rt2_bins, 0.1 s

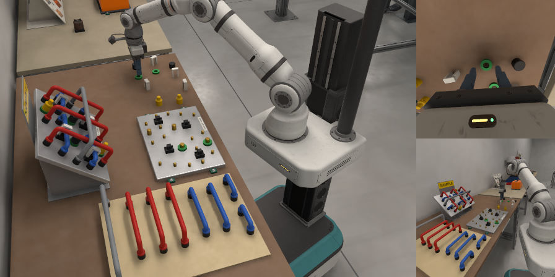R 287 -637 38, 0 1 -100, -34 -94 -1, 44. Base. Camera 1025 783 978, -47 -60 -64, -79 62 0

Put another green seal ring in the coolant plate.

0 128 128 126 128 128 128 152 128 128 128
